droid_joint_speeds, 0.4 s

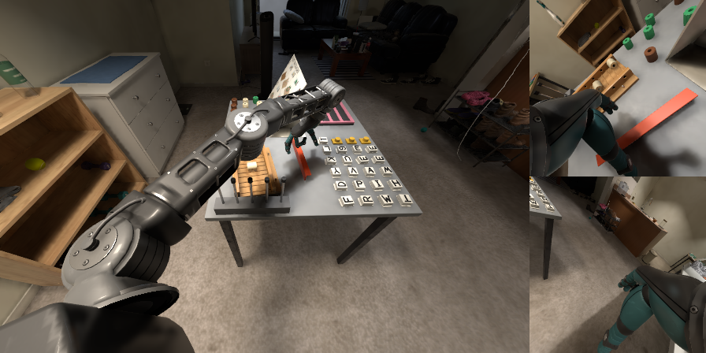R joints 22 114 -15 133 88 -52 43, 433 -365 162, 0 0 -100, 100 0 0, 96, tips 15 -12 123, 21 106 124, 4 106 125, -13 107 122. L joints 98 36 -110 28 99 -113 145, 599 516 86, 15 -19 -97, 91 -35 21, 96, tips 15 12 123, 23 -106 124, 6 -107 126, -10 -40 66. Torso joints 228. Base. Head 63 49. Camera 195 70 560, 30 59 -75, 89 -45 0

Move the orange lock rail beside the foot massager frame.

[0.00, 0.00, 0.00, 0.00, 0.00, 0.00, 0.00, 0.00, 0.000, 0.000, 0.000, 0.000, 0.000, 0.000, 0.000, 0.000, 0.000, 0.000, 0.000, 0.000, -0.02, 0.07, 0.01, 0.11, -0.05, 0.16, 0.10, 0.19, -0.002, -0.028, 0.002, 0.001, 0.038, 0.001, 0.000, 0.032, -0.003, 0.000, 0.000, 0.000, 0.000, 0.000, 0.000, 0.000, 0.00, 0.00]
